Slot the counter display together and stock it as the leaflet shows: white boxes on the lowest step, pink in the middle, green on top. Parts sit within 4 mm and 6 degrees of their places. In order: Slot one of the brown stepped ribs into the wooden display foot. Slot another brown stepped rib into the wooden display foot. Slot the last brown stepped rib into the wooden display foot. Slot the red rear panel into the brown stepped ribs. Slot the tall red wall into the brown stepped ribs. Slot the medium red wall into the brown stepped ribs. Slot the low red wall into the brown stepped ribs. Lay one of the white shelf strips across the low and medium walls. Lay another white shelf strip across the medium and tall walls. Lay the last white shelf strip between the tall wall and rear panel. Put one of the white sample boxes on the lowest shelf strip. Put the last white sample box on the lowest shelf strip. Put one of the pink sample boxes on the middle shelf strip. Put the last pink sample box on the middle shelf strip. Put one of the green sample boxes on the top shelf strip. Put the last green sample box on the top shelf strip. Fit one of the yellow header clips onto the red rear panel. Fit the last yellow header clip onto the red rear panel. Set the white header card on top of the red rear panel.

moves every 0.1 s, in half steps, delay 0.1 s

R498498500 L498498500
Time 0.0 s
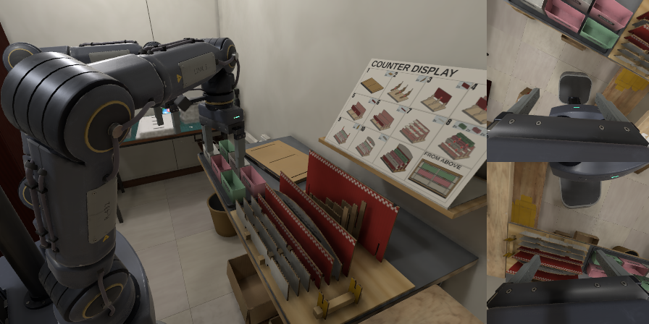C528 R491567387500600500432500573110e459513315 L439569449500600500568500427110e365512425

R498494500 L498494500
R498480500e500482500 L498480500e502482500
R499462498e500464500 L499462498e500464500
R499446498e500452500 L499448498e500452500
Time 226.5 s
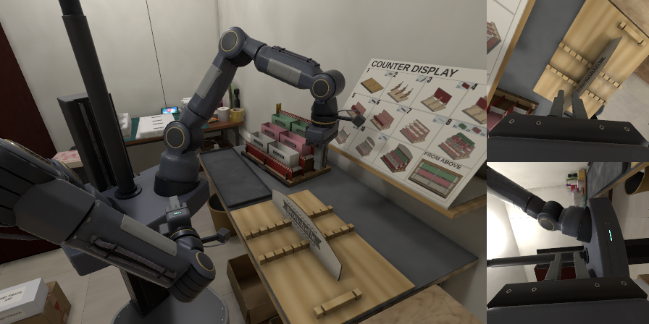C528 R456595381464500593500600500022e427536316 L557591404501600499431501428015e502510457

L480558403500540500500
L482558401500542500500
L485556406500540500500
L484552420502534500500
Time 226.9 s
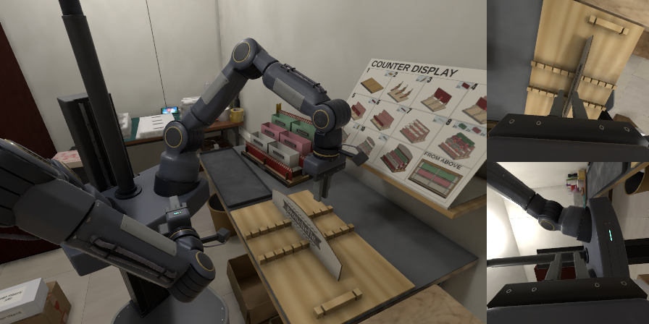C528 R456595380464500593500600500022e427536316 L554604384500600500413500450015e511518445

L484548437500528500500
L490540463500516500500
L495534485498506500500
L499520498
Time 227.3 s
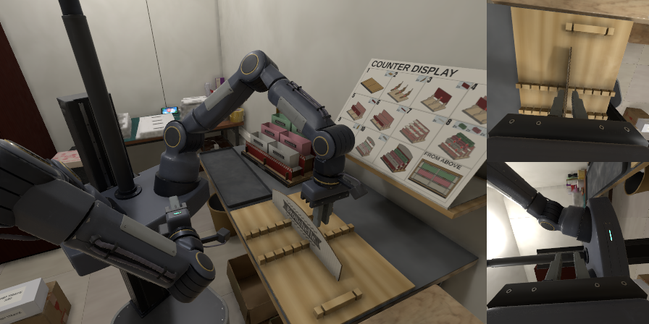C528 R456595380464500593500600500022e427535316 L552613375500600500407500462015e515524437

hold
hold
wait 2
L500498502
L499498504
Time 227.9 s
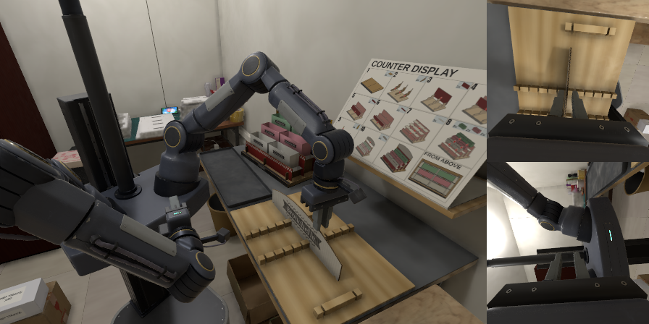C528 R456595380464500593500600500022e427535316 L552614375500600500407500462015e515524437

hold
hold
hold
L497518505
L496538507e515518499
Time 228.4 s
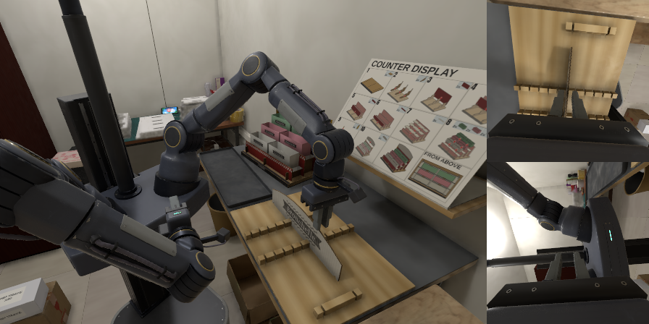C528 R456594380464500593500600500022e427535316 L552615375500600500407500462015e515524438

L496558507e520528494
L498560501e519530488
L498558501
L496540501
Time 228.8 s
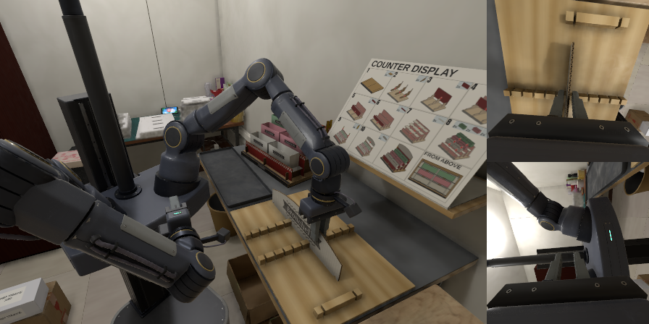C528 R456595380464500593500600500022e427535316 L552627376500600500407500462015e519530436

L496520501
L498504501500502498500
hold
L498498501500500500485
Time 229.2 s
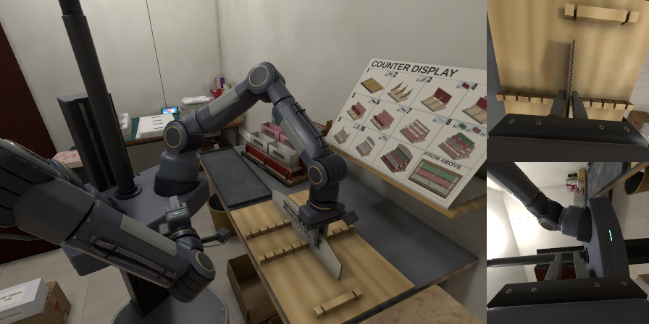C528 R456594380464500593500600500022e427535316 L552630376501600500407501463015e519531436

hold
hold
L498498500
hold
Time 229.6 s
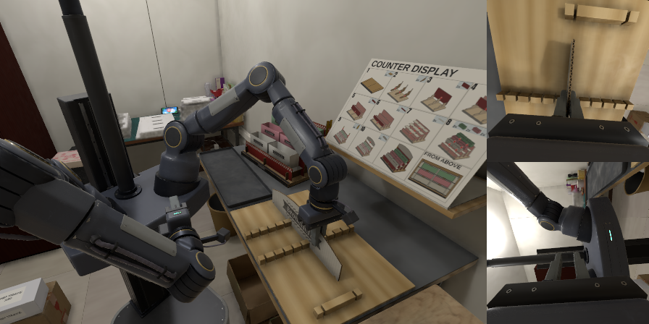C528 R456595380464500593500600500022e427535316 L552630376500600500407500463004e520531436

hold
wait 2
L500476502
L500450502
L500424502
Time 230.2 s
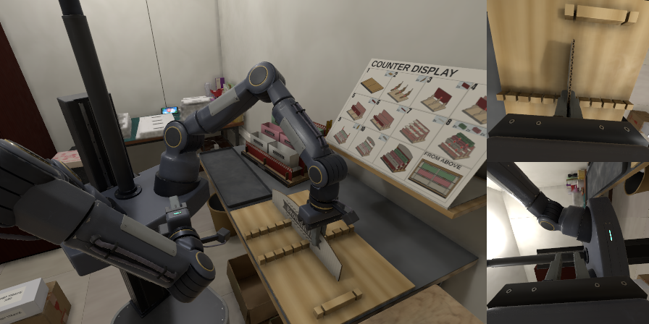C528 R456595380464500593500600500022e427535316 L552627376500600500407500463003e518529437

L501410506
L503394515
L503392532
L508400551502498500500
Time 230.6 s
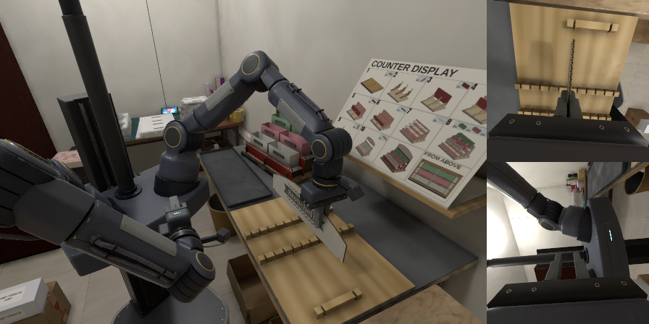C528 R456595380464500593500600500022e427536316 L553608378501600500407501463003e512520442

L512414571
L511424585502496500500
L506428594502496499500
L503434597502496499500
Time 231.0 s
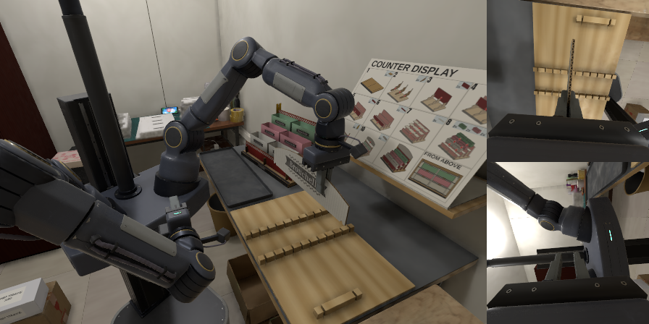C528 R456595380464500593500600500022e427536316 L555591393501600501408501461003e505512453

L507434600502496500500
L509436601502494500500
L511440593502494500500
L508450580
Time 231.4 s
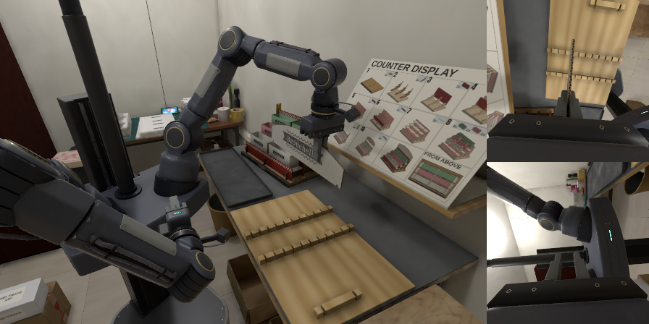C528 R456595381464500593500600500022e427536316 L557578413501600501409502458003e496506463

L505460565502496500500
L501478537
hold
hold
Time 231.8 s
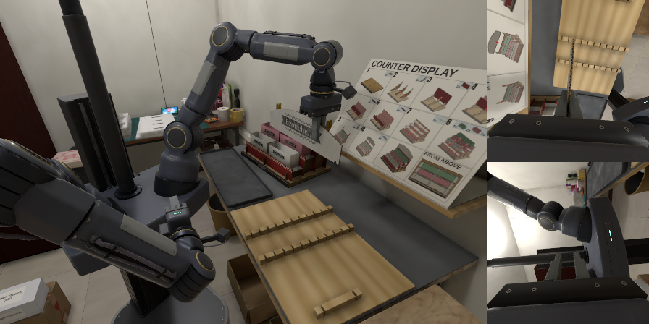C528 R456594381464500593500600500022e427536316 L558571424501600502410502456003e492505466

hold
hold
hold
L497486522
L499472547500498500500
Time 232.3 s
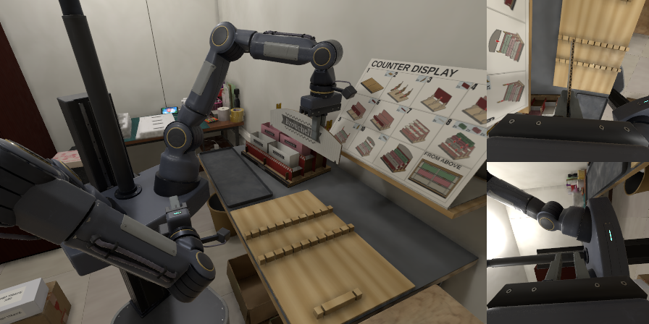C528 R456595381464500593500600500022e427536316 L558571424501600502410502456003e492504466

L504460577500496498500
L510458597502494499500
L516456605
L520458607500496500500
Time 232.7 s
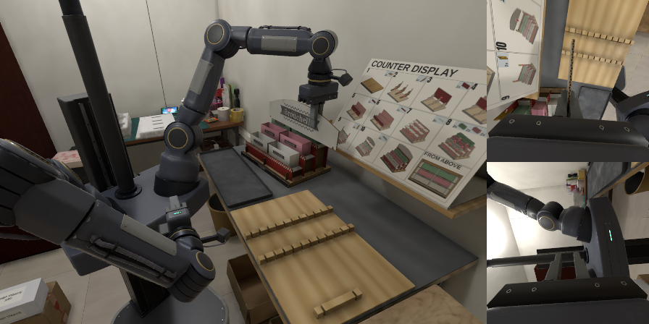C528 R456594381464500593500600500022e427536316 L560564441501600503412502453003e486502470

L522468606500496500500
L522478606500496500500
L524488606502496500500e514512518
L524496605e520516519
